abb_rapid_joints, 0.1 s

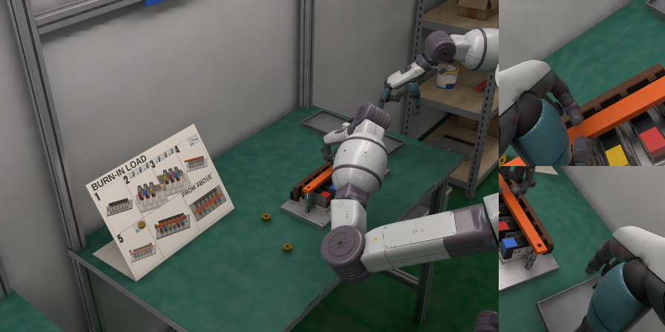R joints 129 103 -89 129 86 -62 13, 521 -476 185, 0 0 -100, 97 25 0, 72, tips 21 -5 154, 21 120 155, 9 55 92. L joints 94 12 -67 111 34 -98 62, 656 -188 102, 2 -2 -100, -95 30 -2, 9, tips 25 -36 133, 27 -75 136, 9 -56 79. Torso joints 400. Base. Camera 289 1453 1176, 32 -78 -54, -93 -36 -3
T_ROB_R: MoveAbsJ [128.7,103.2,-89.2,129.0,86.4,-62.0,13.1], vmax, fine, tool0;
T_ROB_R: g_MoveTo 71.7;
T_ROB_R: Set_thumb [21.4,-4.8,153.5];
T_ROB_R: Set_index [21.4,120.2,154.6];
T_ROB_R: Set_middle [8.7,54.6,92.4];
T_ROB_L: MoveAbsJ [93.6,12.0,-66.7,111.1,34.1,-97.8,62.0], vmax, fine, tool0;
T_ROB_L: g_MoveTo 8.8;
T_ROB_L: Set_thumb [24.7,-36.0,133.2];
T_ROB_L: Set_index [27.3,-74.7,135.5];
T_ROB_L: Set_middle [9.0,-55.8,79.0];
Set_torso [399.9];
Set_base [0.0,0.0,0.0];

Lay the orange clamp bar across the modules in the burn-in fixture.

T_ROB_R: g_MoveTo 71.4;
T_ROB_R: Set_thumb [21.4,-4.8,153.6];
T_ROB_R: Set_index [21.4,119.8,154.6];
T_ROB_R: Set_middle [8.8,54.1,92.1];
T_ROB_L: MoveAbsJ [93.6,12.1,-66.7,111.0,34.0,-97.7,62.0], vmax, fine, tool0;
T_ROB_L: g_MoveTo 0.0;
T_ROB_L: Set_thumb [26.2,-44.1,130.0];
T_ROB_L: Set_index [28.8,-64.1,130.4];
T_ROB_L: Set_middle [9.0,-55.0,79.5];
